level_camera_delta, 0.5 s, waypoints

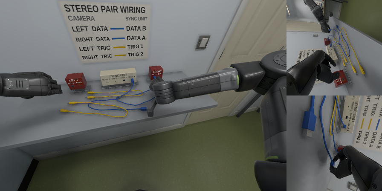R 117 355 455, 59 60 54, -67 0 74, 4, tips 15 34 123, 16 60 125, 7 45 62, -10 44 55, -22 42 51. L -342 264 311, -17 71 69, -97 1 -25, 10, tips 15 -29 124, 15 -65 125, 6 -44 74, -10 -40 66, -22 -39 60. Base. Camera 397, 2 65 76, 100 -3 0

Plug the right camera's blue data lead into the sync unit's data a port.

R460473504500471501496t501510497i502489496m500499500r500500500l501500500 L500500500500500500501t500500500i499499501m500500500r500500500l500500500 B500500500
